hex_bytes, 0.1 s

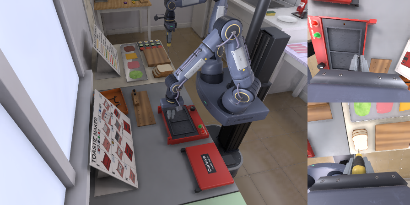R 96 581 1238, 0 100 0, -20 0 98, 29. L 86 765 701, 0 100 1, -98 0 -20, 8. Base. Camera 1691, -1 69 73, 100 1 0

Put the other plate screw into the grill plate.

800800800800800800FF289E799803800800800F34800800800
